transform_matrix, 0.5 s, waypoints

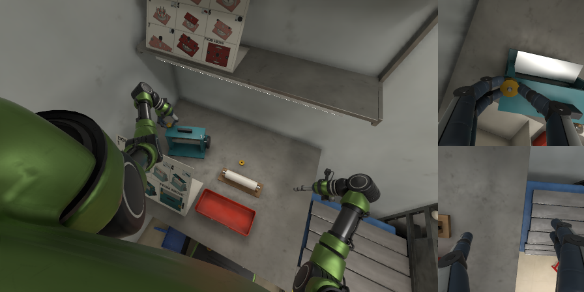R 518 -238 1003, 17 0 -98, 17 -98 3, 126, tips 0 -75 146, 12 74 147, -12 74 147. L 557 562 1021, 0 0 -100, 44 -90 0, 20, tips 0 19 144, 12 -19 146, -12 -18 146. Base. Head 26 57. Camera 97 32 1808, 48 23 -84, 44 -90 0
right matrix: 0.970 0.171 0.175 0.518 0.174 -0.985 0.000 -0.238 0.172 0.031 -0.985 1.003; gripper: 0.126; thumb: 0.000 -0.075 0.146; index: 0.012 0.074 0.147; middle: -0.012 0.074 0.147
left matrix: 0.900 0.435 -0.001 0.557 0.435 -0.900 -0.002 0.562 -0.002 0.001 -1.000 1.021; gripper: 0.020; thumb: 0.000 0.019 0.144; index: 0.012 -0.019 0.146; middle: -0.012 -0.018 0.146
base: 0.000 0.000 0.000
head: 0.450 0.999

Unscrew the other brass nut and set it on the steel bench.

right matrix: 0.970 0.171 0.175 0.518 0.174 -0.985 0.001 -0.238 0.172 0.030 -0.985 1.003
left matrix: 0.654 0.756 0.002 0.557 0.756 -0.654 0.003 0.562 0.004 -0.001 -1.000 1.021; gripper: 0.006; thumb: 0.000 -0.013 0.126; index: 0.012 0.010 0.133; middle: -0.012 0.010 0.133
head: 0.448 0.999
